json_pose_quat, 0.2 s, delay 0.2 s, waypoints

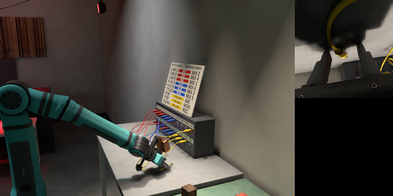R 646 149 17, 64 37 -68, -49 87 1, 46. Camera 386 -944 604, 15 97 -20, 99 -16 -1
{"arm": {"position": [0.646, 0.149, 0.017], "rotation": [0.387, -0.233, 0.886, 0.105], "gripper": 0.046}}

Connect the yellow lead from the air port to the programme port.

{"arm": {"position": [0.652, 0.146, 0.017], "rotation": [0.383, -0.265, 0.877, 0.115], "gripper": 0.000}}
